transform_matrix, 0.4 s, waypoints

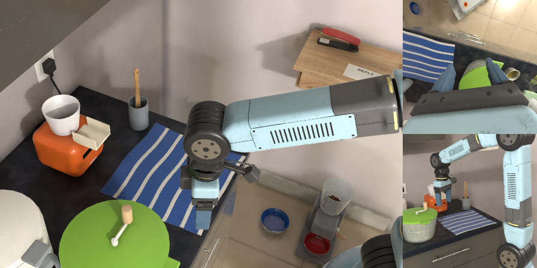R 554 -210 235, 0 0 -100, 33 94 0, 72. Camera 790 291 1024, -28 -64 -72, -93 35 6
matrix: -0.943 0.332 -0.002 0.554 0.332 0.943 0.001 -0.210 0.002 0.000 -1.000 0.235; gripper: 0.072

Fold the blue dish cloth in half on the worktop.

matrix: -0.731 0.683 -0.002 0.544 0.683 0.731 0.002 -0.232 0.003 0.000 -1.000 0.211; gripper: 0.061
